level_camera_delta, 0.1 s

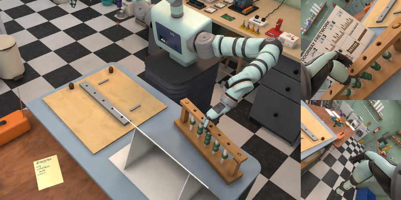R -333 700 1463, 0 100 0, -75 0 -66, 81, tips 13 -10 103, 18 89 104, 3 90 105. L 263 852 762, 2 100 -3, 85 0 53, 29, tips 12 -18 104, 18 -60 105, 3 -60 105. Base. Camera 993, 2 69 73, 100 -4 0

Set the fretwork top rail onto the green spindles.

R500500500 L500501500500500500485t501484496i499511497m500506499 B500500500
